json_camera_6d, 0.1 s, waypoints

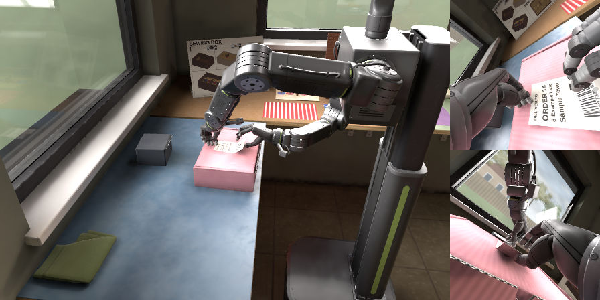R 58 -32 1282, -80 42 43, -55 -79 -27, 20, tips 13 21 104, 18 53 105, 3 53 105, -11 54 102, -23 56 92. L -38 -26 1309, 0 82 57, 31 54 -78, 0, tips 11 -56 95, 17 -33 102, 3 -38 102, -10 -41 102, -23 -44 91. Base. Camera 753, -1 -85 -52
{"right": {"position": [0.058, -0.032, 1.282], "rotation": [-0.226, 0.450, -0.864, -0.553, -0.789, -0.266], "gripper": 0.020, "thumb": [0.013, 0.021, 0.104], "index": [0.018, 0.053, 0.105], "middle": [0.003, 0.053, 0.105], "ring": [-0.011, 0.054, 0.102], "little": [-0.023, 0.056, 0.092]}, "left": {"position": [-0.038, -0.026, 1.309], "rotation": [0.951, -0.177, 0.252, 0.308, 0.539, -0.784], "gripper": 0.000, "thumb": [0.011, -0.056, 0.095], "index": [0.017, -0.033, 0.102], "middle": [0.003, -0.038, 0.102], "ring": [-0.010, -0.041, 0.102], "little": [-0.023, -0.044, 0.091]}, "base": [0.000, 0.000, 0.000]}

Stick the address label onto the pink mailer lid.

{"right": {"position": [0.060, -0.032, 1.281], "rotation": [-0.225, 0.455, -0.862, -0.546, -0.791, -0.275], "gripper": 0.017, "thumb": [0.013, 0.024, 0.103], "index": [0.016, 0.053, 0.105], "middle": [0.003, 0.052, 0.104], "ring": [-0.011, 0.054, 0.102], "little": [-0.024, 0.056, 0.092]}, "left": {"position": [-0.039, -0.023, 1.310], "rotation": [0.951, -0.178, 0.252, 0.308, 0.539, -0.784], "gripper": 0.001, "thumb": [0.017, -0.070, 0.085], "index": [0.015, -0.022, 0.095], "middle": [0.004, -0.036, 0.100], "ring": [-0.010, -0.042, 0.102], "little": [-0.023, -0.044, 0.091]}, "base": [0.000, 0.000, -0.001]}
